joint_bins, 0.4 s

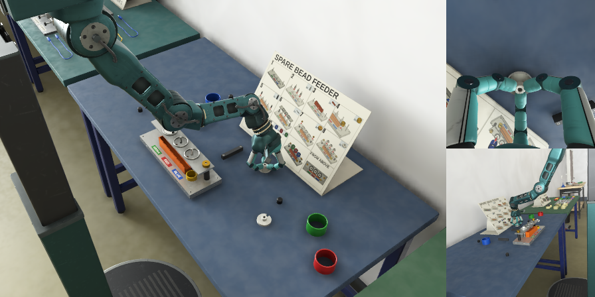R joints 2 24 54 -40 -64 -103, 528 -77 8, 0 0 -100, -42 91 0, 11, tips 0 -16 136, 12 7 136, -10 6 136. Torso joints 812. Base. Camera -162 -868 1078, 40 61 -69, 82 -57 -1

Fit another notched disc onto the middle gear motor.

112 88 209 146 112 77 0 128 128 128 127 128 127 128 128 128 128 128 128 128
